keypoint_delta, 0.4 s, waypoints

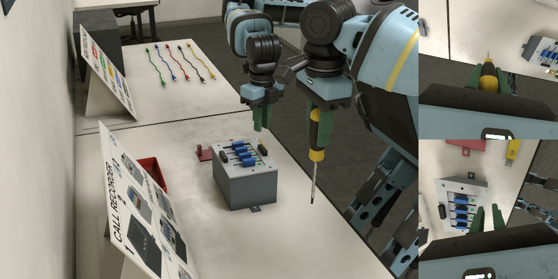R 120 546 1073, 0 100 -1, 79 0 62, 18. L 183 390 721, 0 100 0, -26 0 97, 29. Base. Camera 702, -2 48 88, 100 4 0

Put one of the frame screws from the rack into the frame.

R507505565517499495484499510 L500500500508499472493499528 B500500500
